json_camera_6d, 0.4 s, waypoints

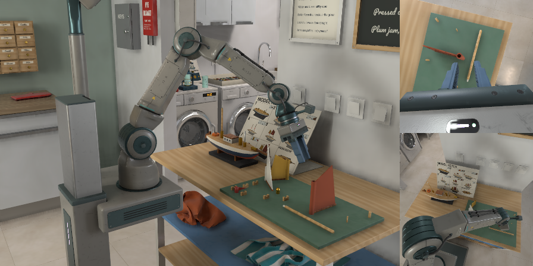R 340 80 1344, 36 93 0, -61 23 -76, 30. Camera 671, 0 -96 -28
{"arm": {"position": [0.340, 0.080, 1.344], "rotation": [0.706, -0.270, -0.654, -0.611, 0.233, -0.756], "gripper": 0.030}}

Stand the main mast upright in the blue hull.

{"arm": {"position": [0.340, 0.233, 1.375], "rotation": [0.437, -0.362, -0.824, -0.841, 0.162, -0.517], "gripper": 0.030}}
